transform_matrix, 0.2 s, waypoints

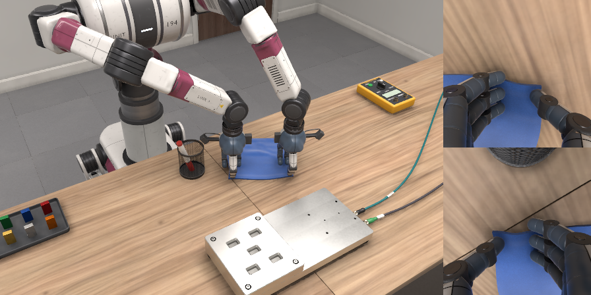R 470 125 20, -2 1 -100, -88 47 3, 31, tips 0 -25 145, 23 22 147, 0 23 147, -23 23 146. L 552 285 20, -2 1 -100, 89 -46 -3, 30, tips 0 25 145, 23 -23 146, 0 -23 147, -23 -22 146. Camera 1339 -414 920, -68 39 -62, 51 86 -1
right matrix: -0.469 -0.883 -0.022 0.470 -0.883 0.469 0.014 0.125 -0.003 0.026 -1.000 0.020; gripper: 0.031; thumb: 0.000 -0.025 0.145; index: 0.023 0.022 0.147; middle: 0.000 0.023 0.147; ring: -0.023 0.023 0.146
left matrix: 0.464 0.886 -0.022 0.552 0.886 -0.464 0.015 0.285 0.003 -0.027 -1.000 0.020; gripper: 0.030; thumb: 0.000 0.025 0.145; index: 0.023 -0.023 0.146; middle: 0.000 -0.023 0.147; ring: -0.023 -0.022 0.146

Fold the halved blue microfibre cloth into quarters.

right matrix: -0.469 -0.883 -0.017 0.470 -0.883 0.469 0.010 0.125 -0.001 0.020 -1.000 0.016; gripper: 0.017; thumb: 0.000 -0.018 0.145; index: 0.023 0.013 0.147; middle: 0.000 0.016 0.147; ring: -0.023 0.018 0.146
left matrix: 0.464 0.885 -0.026 0.552 0.886 -0.464 0.015 0.284 0.001 -0.030 -1.000 0.019; gripper: 0.017; thumb: 0.000 0.018 0.145; index: 0.023 -0.018 0.146; middle: 0.000 -0.016 0.147; ring: -0.023 -0.016 0.146
